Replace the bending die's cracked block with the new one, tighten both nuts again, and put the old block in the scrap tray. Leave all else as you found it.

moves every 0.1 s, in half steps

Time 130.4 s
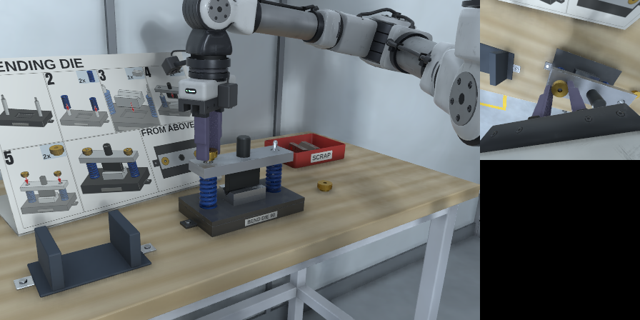C518 R490554426500600500541500591029e571508464

hold
R500500500
hold
hold
R498500498
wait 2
R498500498500544500500
R498500498500586502500e502484498
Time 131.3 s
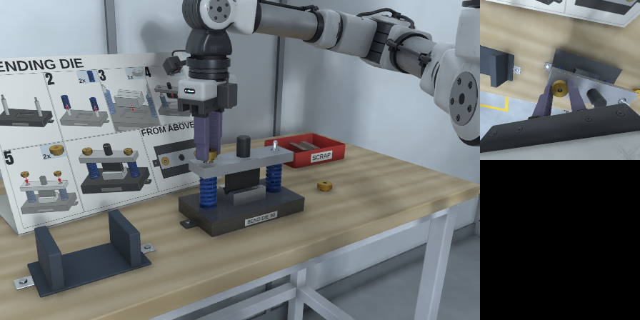C518 R490554426500600500551500586029e571507464

R498500498500606502500e503478497
R498500498500608500500e508474498
R498500498498608500500
R498500498500608502500e505472495
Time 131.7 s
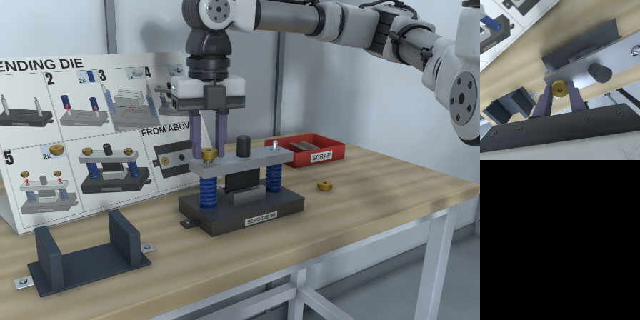C518 R490554426500600500596500527029e572503464

R498500498500608502500
R498500500498608502500e505470493
R498500500498608502500
R498500500500608502500e505468493
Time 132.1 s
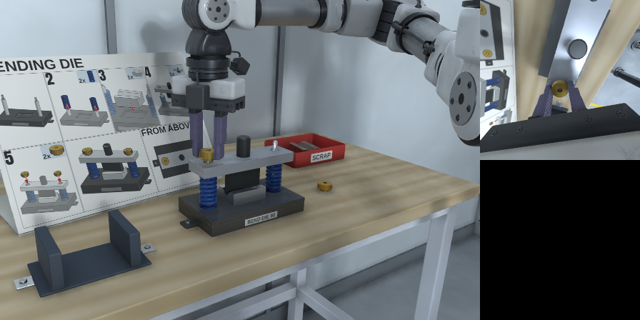C518 R490554426500600500587500451029e572497462

R498500500500608502500e504466491
R498500500500608502500
R498500500500608502500e503486495
R498502500500608502500e502498500
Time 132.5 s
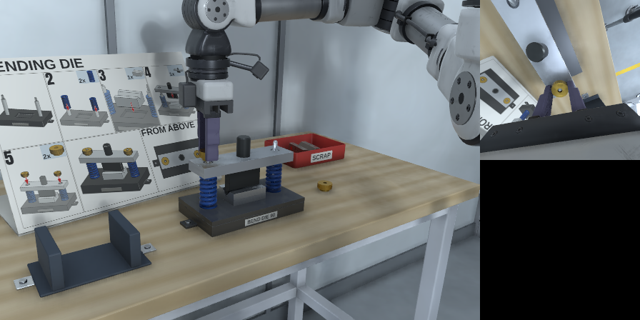C518 R490554426500600500527500404029e573491461

R498502500500608502500
R498502498500608502500e500500500
R498502498500608502500e498504500
R498502498500606502500
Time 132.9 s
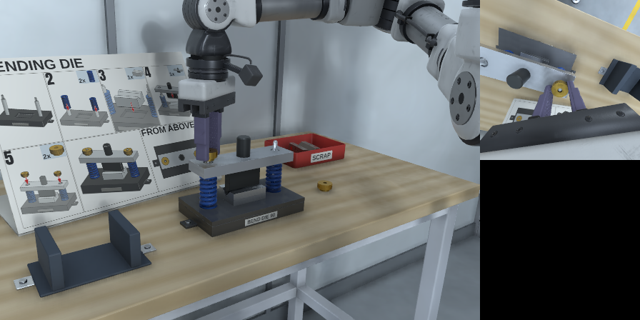C518 R490554426500600500451500413029e573491461

R498502498500606502500e500506502
R498502500500606502500
R498502498500608500500
R498502498500608500500e498502500
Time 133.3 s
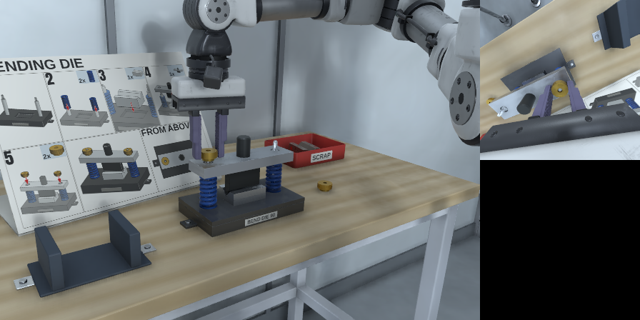C518 R490554426500600500404500473029e573490461

R498502498500606502500
R498502498500606502500
R498502498500608502500
R498502498500600502510
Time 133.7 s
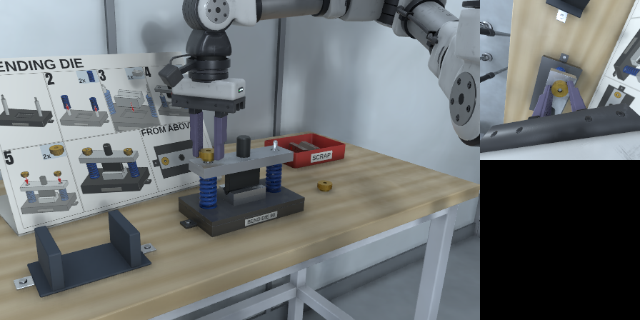C518 R490554426500600500413500549029e573488460

R498502498500564502509
hold
hold
R500500500500492500500
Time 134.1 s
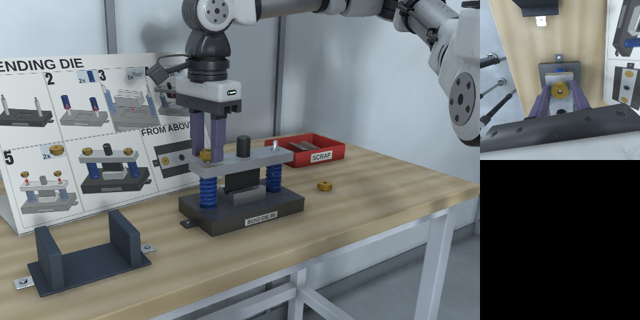C518 R489555426500600500430500571038e573486459

R500500500500454500500e501508504
R500500500500412500500
R500500502500390500500
R500502500500388500500e496536511
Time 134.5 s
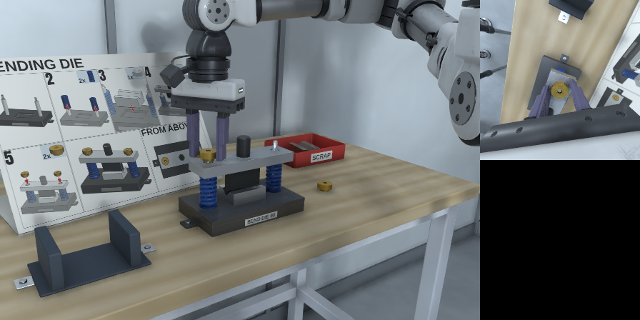C518 R489554426499600500403499526038e573491461

R500500500500388500500
R500500500502386500500
R500500500502386500500e495530507
R500500500500386498500
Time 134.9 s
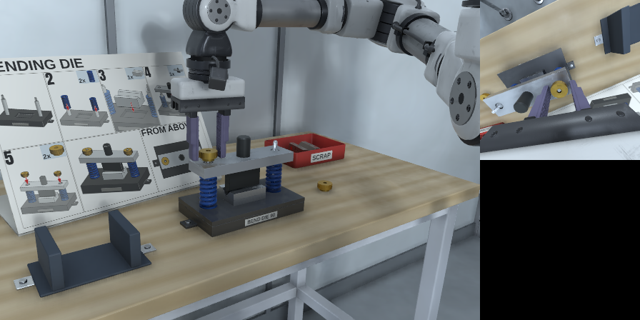C518 R489554426499600500416499446038e573498463

R500500500500388498500e495526505
R500500500500388500500
R500500500502388500500e497524505
R500500500502386500500
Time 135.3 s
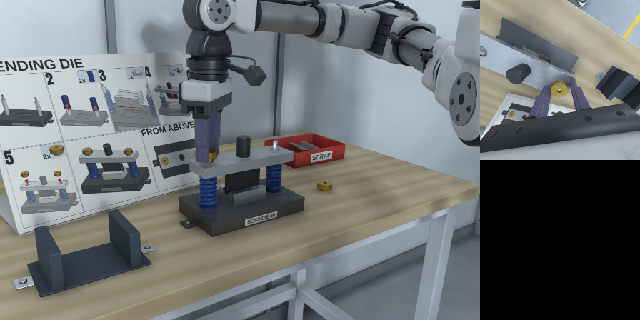C518 R489554426499600500482500402038e572504464

R500500500500386500500e497522503
R500502500500386498500
R500500500500388498500
R500500498500388500500e494518501
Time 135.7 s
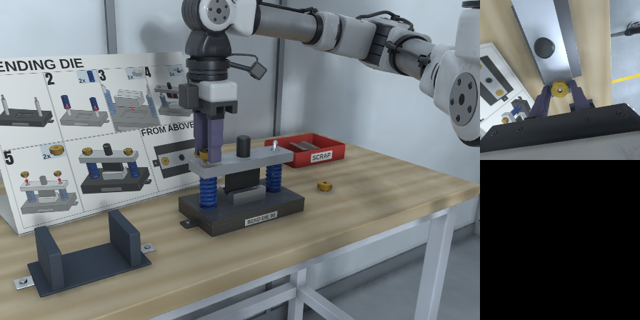C518 R489554426500600500561500420038e570510465

R500500500500388500500
R500500500502386500500e500496500
R500500500500386500500e502482498
R500500500500386500500
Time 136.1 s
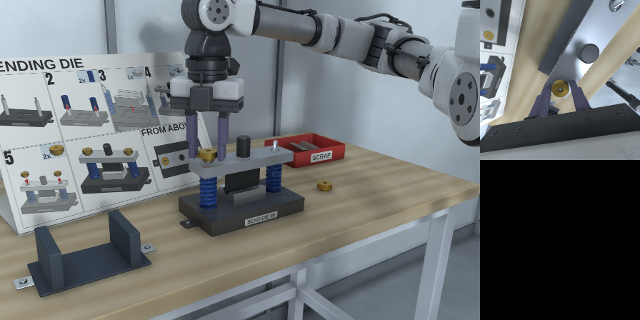C518 R489554426500600500600500491038e570509465

R500500500500388500500e496514501
R500500500500388500500e496516501
R500500500500386500500e504486499
R500500500500386500500e508482500
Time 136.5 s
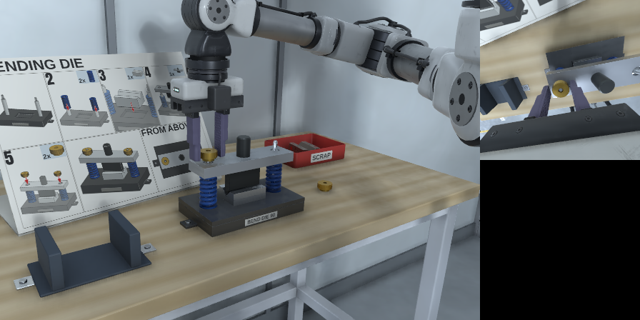C518 R489554426500600500574500567038e570510465

R500500500500388500500
R500500500500388500500e496516501
R500500500500386500500
R500500500500394500478
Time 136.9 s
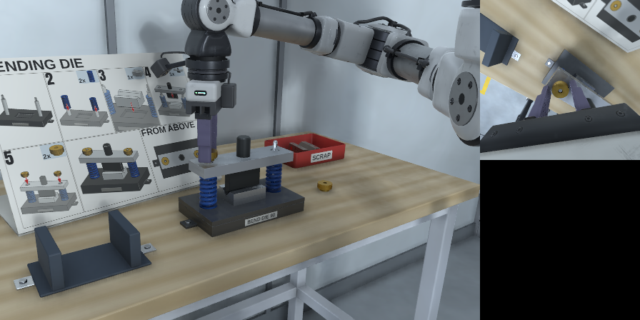C518 R489554426500600500501500600038e570512465

R500500500500432500500e498510500
R500500500500474500500
hold
hold
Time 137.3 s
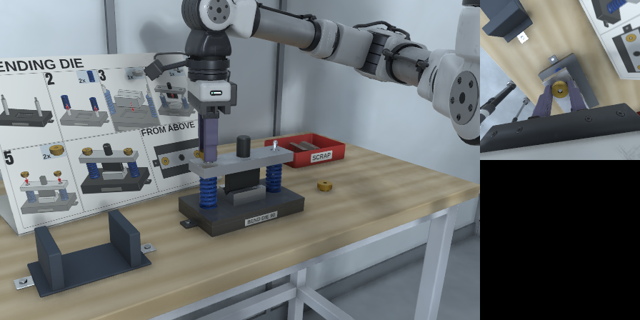C518 R489554426499600500471500596030e569514465

R500500500500500500500
hold
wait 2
R500500498500546500500
R500500500500592500500e504482499
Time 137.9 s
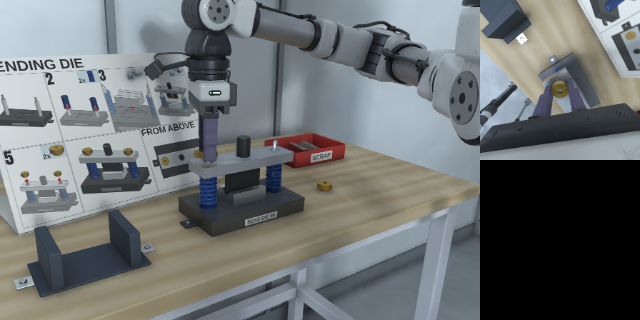C518 R489554426500600500474500596029e569513465

R500500498500612500500
R500500498500614500500e506476499
R500500498500612502500
R500500498500612502500e508476498
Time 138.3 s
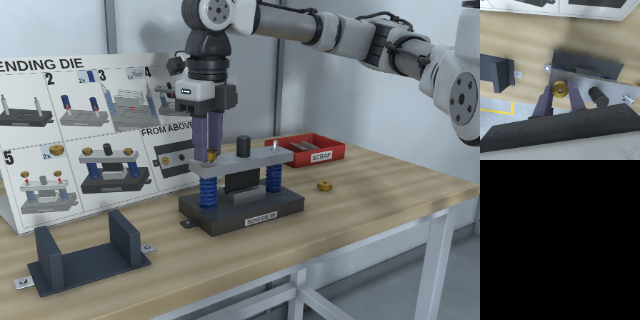C518 R489554427500600500560500580029e571509465

R500500498500612500500
R500500498500614500500e503476497
R499500496498614502500
R499500496498612502500e505472495
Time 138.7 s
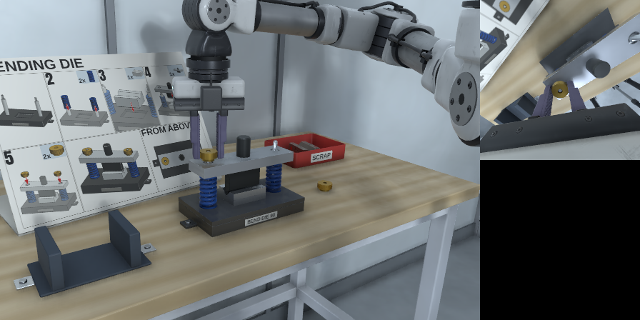C518 R490554427500600500600500510029e572504464

R497500497500612502500
R497500497500614502500e503466493
R497500497498614502500
R497500497498612502500e505470493
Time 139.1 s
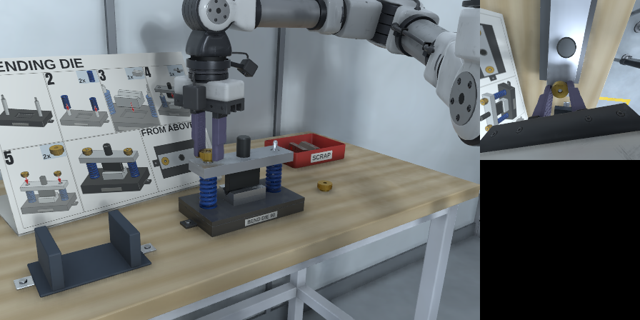C518 R490554427500600500575500433029e572498463

R495500497498612502500
R496500499500612502500e504466491
R496500499500614502500
R496500499500614502500e502492498
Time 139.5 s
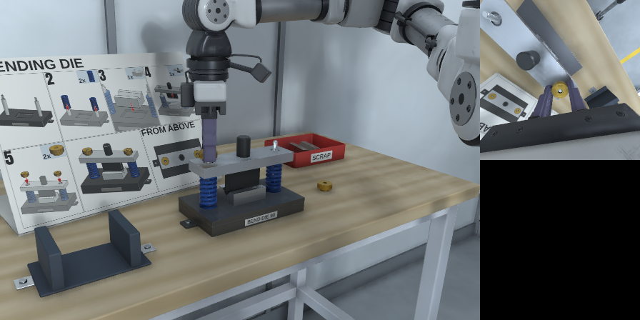C518 R490554426501600500502500400029e573491461

R496500499500614502500
R496500499500612502500e500492498
R496500501502612502500e500504502
R496500501502614502500
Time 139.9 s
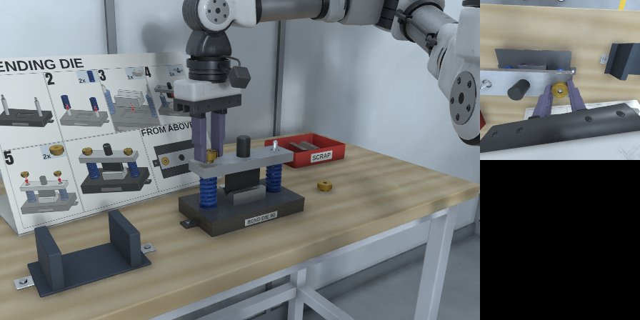C518 R490555426500600499428500431029e573491461

R496500501502614502500e498502500
R496500501502612502500e500502502
R496500501500612502500
R496500501500614502500e500494498
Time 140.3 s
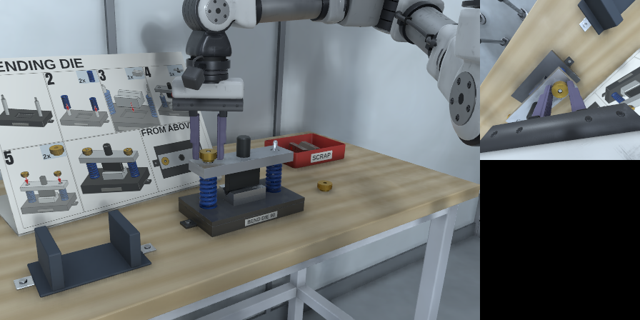C518 R490555426500600499400500506029e573491461

R498500502500614502500e500500500
R498500502500606502510
R498500502502568502509
hold
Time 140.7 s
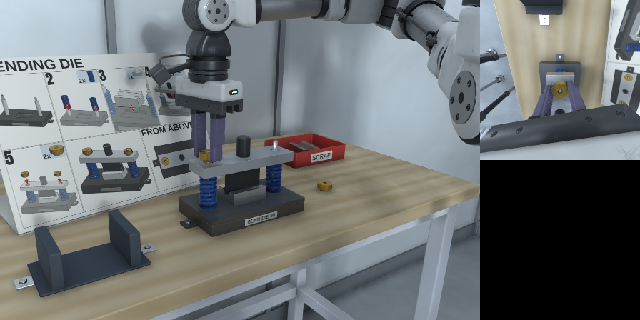C518 R489555426500600500428500569029e573489460

R498500500500504500500
hold
R500500500
R502500500502492502500
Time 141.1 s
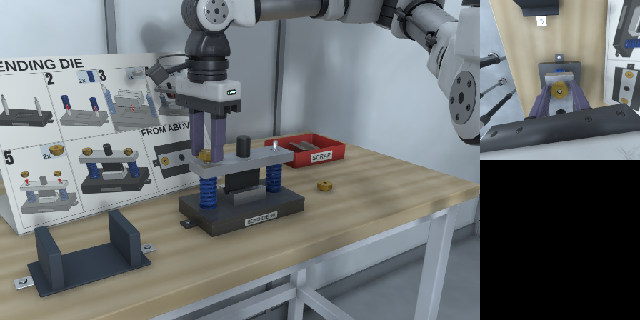C518 R489555426500600500429500571038e573489460

R502500500500454500500
R500500500500412500500e497526507
R498500500500390500500
R500500500502386500500
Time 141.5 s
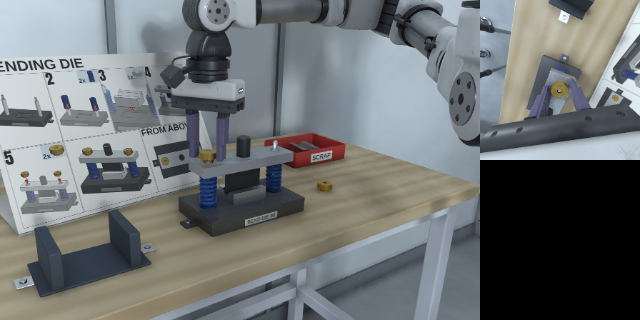C518 R489554426499600500403499525038e573494462

R500500500500388500500e495530507
R500502500500388500500
R500500500500386498500
R500500500500386500500e493526504
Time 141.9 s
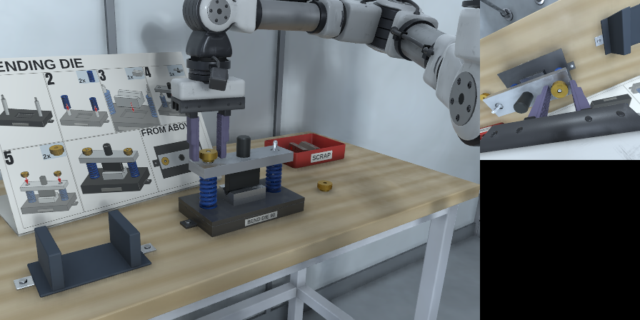C518 R489554426499600500416499445038e572501464

R500500500502388500500
R502500500502388500500
R500502500500386498500e495524503
R500502500500386498500
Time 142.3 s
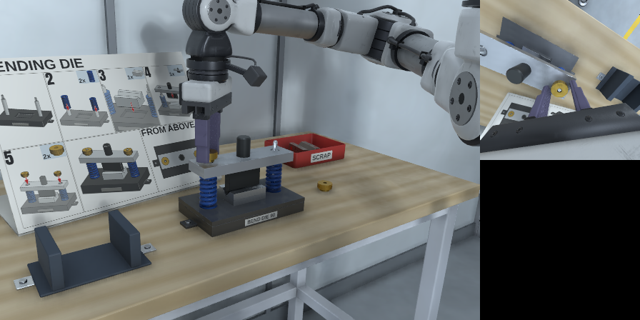C518 R489555426499600500483500401038e571506464

R500500498500388500500
R500500498500388500500e494518501
R500500500500386500500
R500500500502386500500e500508502
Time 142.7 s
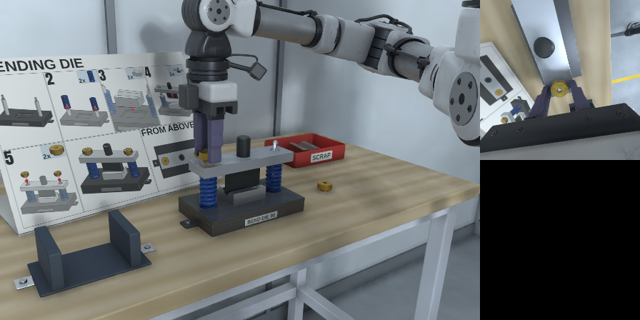C518 R489554426499600500561500421038e570511465

R500500500500386500500e504484499
R500500500500388500500e504486499
R500500502500388500500
R500500500500386500500e496516501
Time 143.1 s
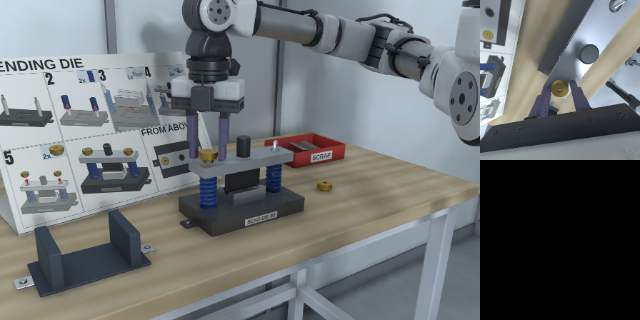C518 R489555426499600500600501492038e570511465

R500500500502386500500e500496500
R500500500502388500500e504482499
R500500500500388500500e502494500
R500500500500386500500
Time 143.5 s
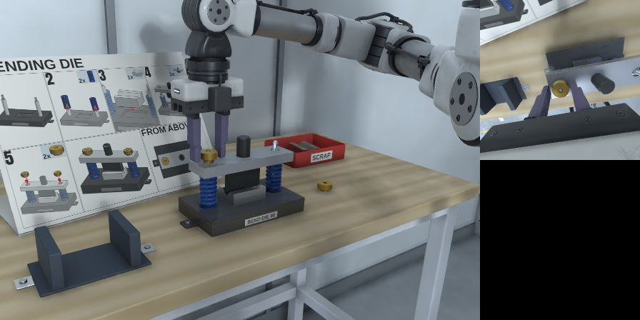C518 R489555426500600500574500568038e570510465

R500500500500386500500e496518501
R500500500500388500500
R500500500500388500500e496520501
R500500500500394500478
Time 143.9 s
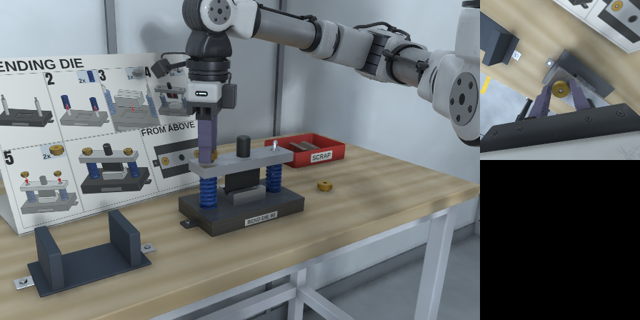C518 R489555426499600500500500600038e570514465

R500500500500432500500
R500500500500474500500
hold
hold
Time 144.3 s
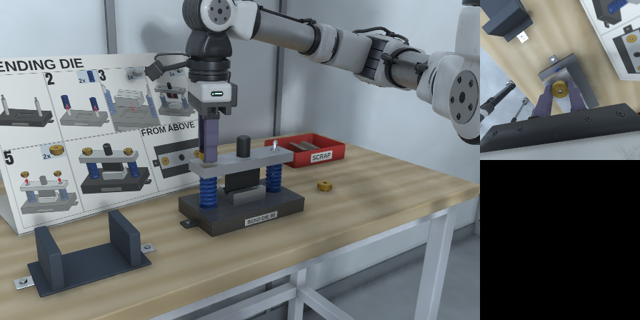C518 R489554426499600500470500595029e569516465

hold
hold
R500500498500546500500e504476499
R500500498500592500500e512442497
R500500500500612500500e511440495
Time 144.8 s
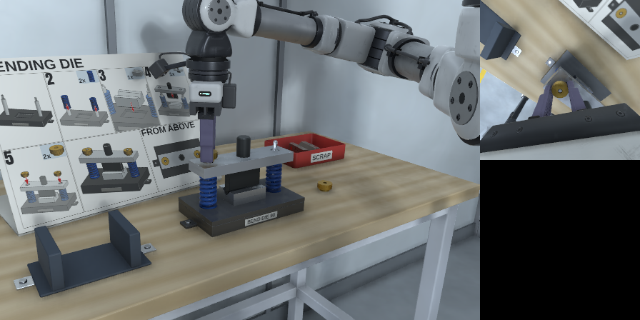C518 R489555426499600500512500599029e570511465

R500500498500612500500
R500500498500614500500e503474497
R500500498500614500500
R500500498500614500500e505474497
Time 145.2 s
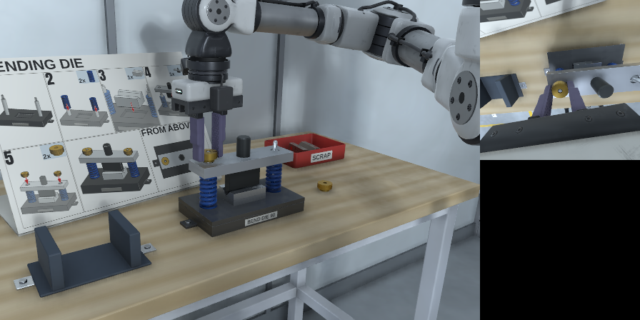C518 R489555427500600500581500559029e571504464

R500500498498612500500e507468494
R500500498500612502500
R500500498500614502500
R497500497498614502500
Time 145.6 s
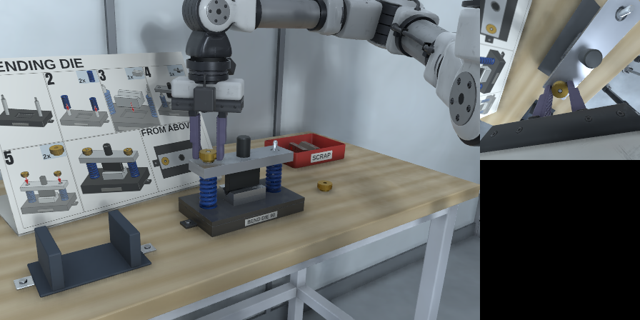C518 R490555427500600501598500480029e572498463

R497500497498614502500
R497500497498614502500e503480495
R498500498498614502500e507470492
R498500498500614502500
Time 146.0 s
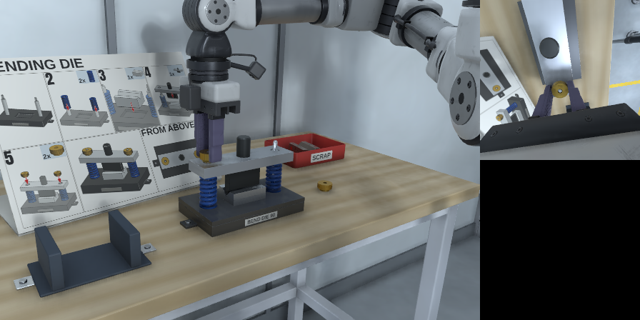C518 R490555426500600500552500414029e573494462

R496500499500614502500
R496500499500612502500
R496500499500612502500e500506502
R496500499500614502500
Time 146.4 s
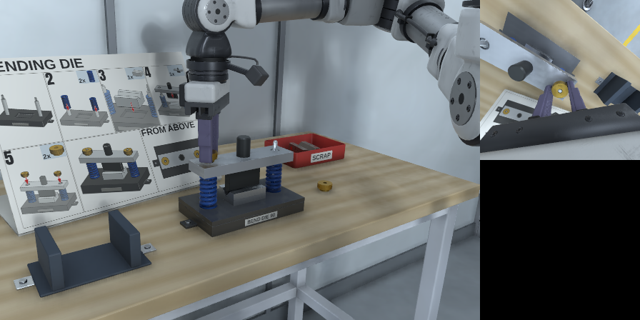C518 R490555426500600499472500404029e573491461

R496500499500614502500e502496500
R496500501502612502500e498506502
R496500501502612502500
R496500501500614502500e500502500
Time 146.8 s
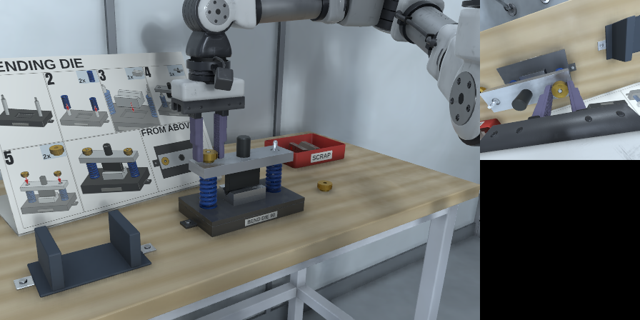C518 R490555426500600499410500455029e573491461

R496500501502614502500e498502500
R496500501502614502500
R498500500500614502500e500494498
R498500500500614502500e500500500
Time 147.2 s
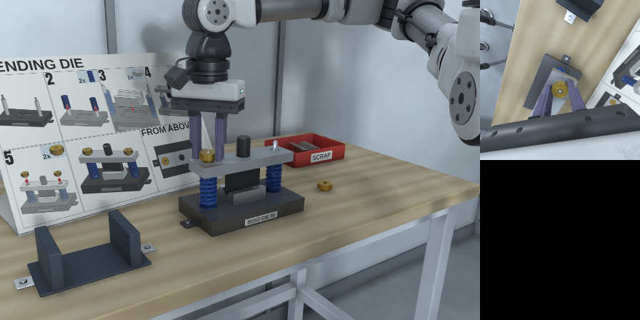C518 R489555426500600500407500536029e573490461

R498500500500606502510
R498500500500566502509
R498500500500526502500
hold
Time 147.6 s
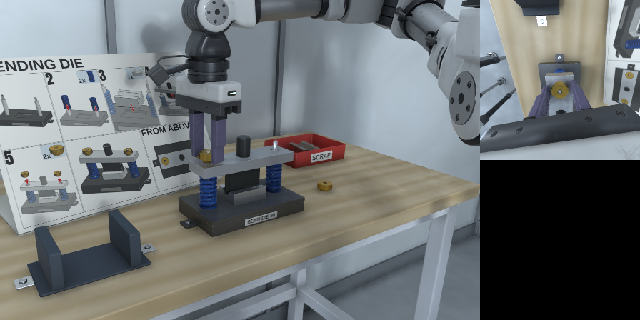C518 R489555426500600500429500570038e573489460

R500500502500492500500
R500500500500452500500
R500500500502412500500e500524508
R500500500502392500500
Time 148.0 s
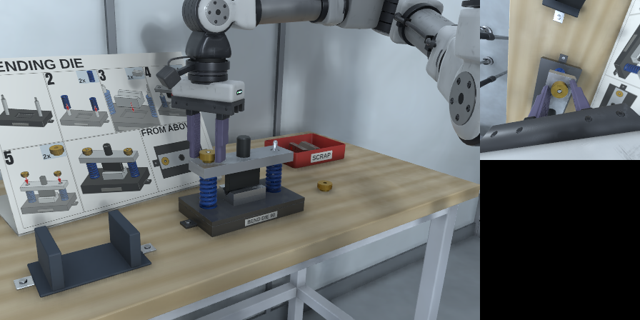C518 R489555426499600500406499534038e573492461

R500500500500388500500e498530509
R500502500500386500500
R500500500500386500500
R500500498500386498500e497528507
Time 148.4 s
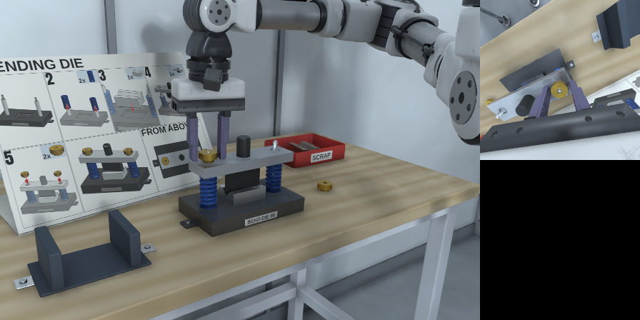C518 R489555426499600500411499454038e572500463

R500500500502388498500
R500500500502388500500
R500500500500386500500e497528505
R500502500500386500500
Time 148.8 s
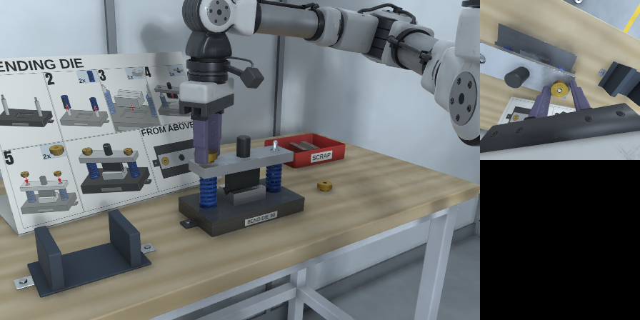C518 R489555426499600500474500403038e571505464

R500500500500388500500e494520501
R500502500500388498500
R500500500502386500500e494518501
R500500500502386500500
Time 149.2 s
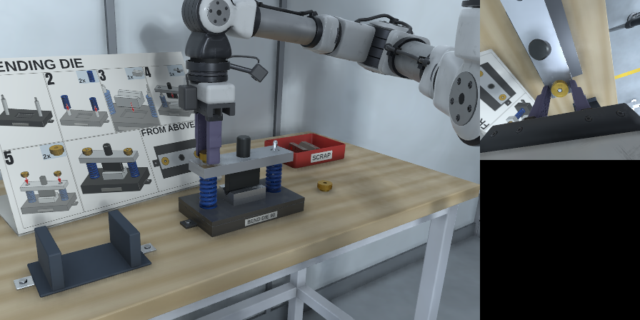C518 R489555426499600500553501415038e570510465

R500500500500386500500e496516501
R500500500500388498500e502488500
R500500500500388500500e506478499
R502500500500386500500
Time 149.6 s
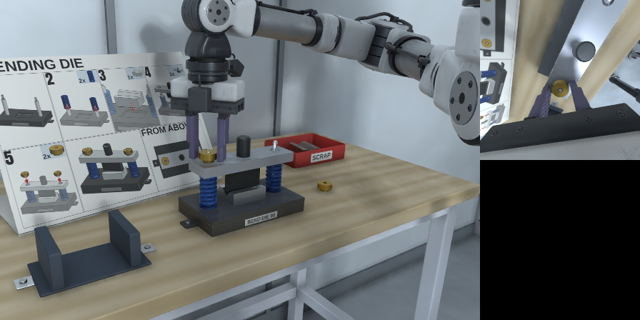C518 R489555426500600500598500482038e570509465

R500500500500386500500
R498500500500388500500e494508499
R500500500500388500500e506478499
R502500500500386500500e502482498
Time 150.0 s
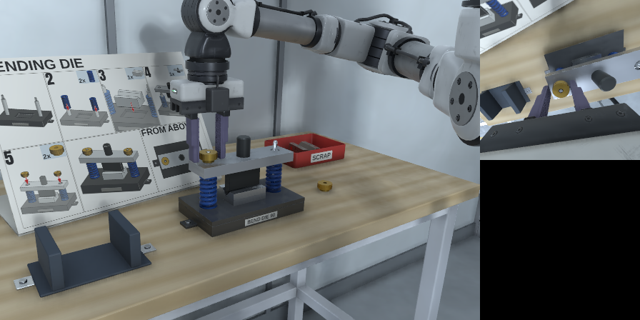C518 R489555426500600500580500560038e570510465

R500500500500386500500
R498500500500386500500e494522501
R500500500500388500500
R502500500500388500500e498514500
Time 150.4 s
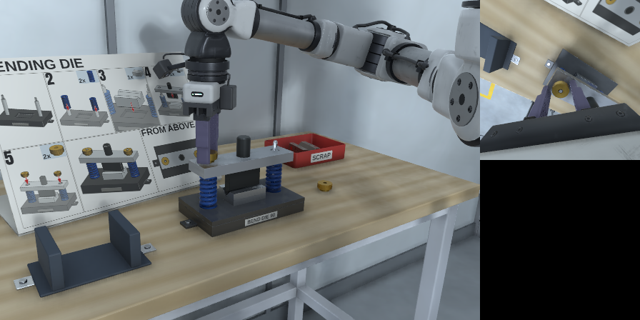C518 R489555426500600500520500598038e569513465

R500500500500394500478
R500500500500432500500
R500500500500474500500
R500500500
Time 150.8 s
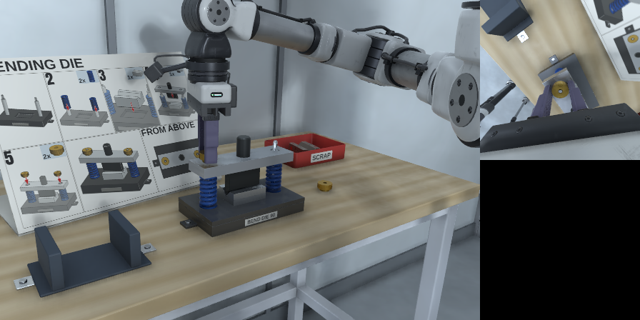C518 R489555426500600500469500595030e569515465

hold
R500500498500500500500
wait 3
R500500500500546500500e502488500
R500500500500592500500
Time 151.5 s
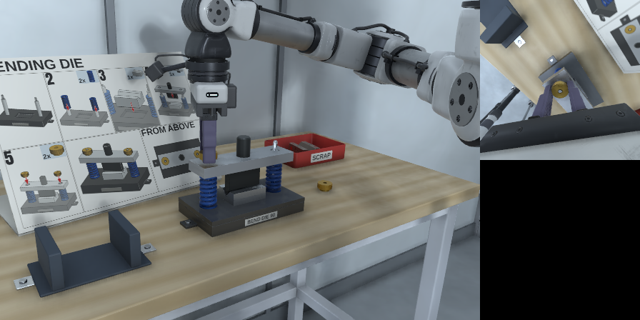C518 R489555426500600500491500600029e569515465

R500500498500612502500e504482499
R500500498500614502500
R500500498500614500500e504480499
R500500498500614500500e506474499
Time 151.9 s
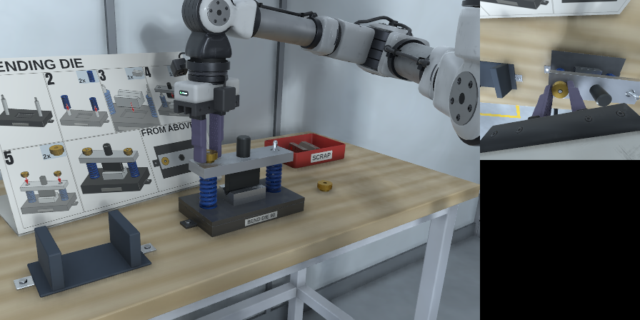C518 R489555427499600500567500574029e570511465

R500500498500614500500
R500500498500612500500e503474497
R499500496500612500500
R499500496500614502500e505472497
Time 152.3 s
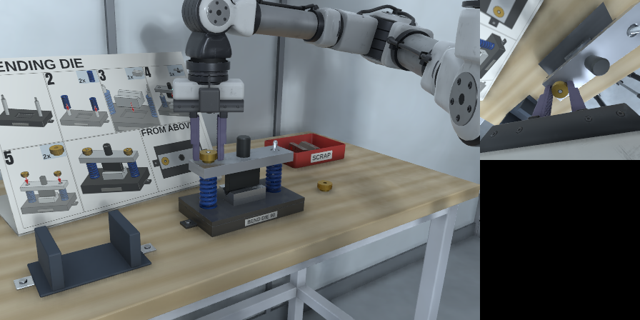C518 R490555427500600500600500501029e571506464

R497500497500614502500
R497500497498614502500e503474495
R497500497498614502500
R497500497498614502500e507470494
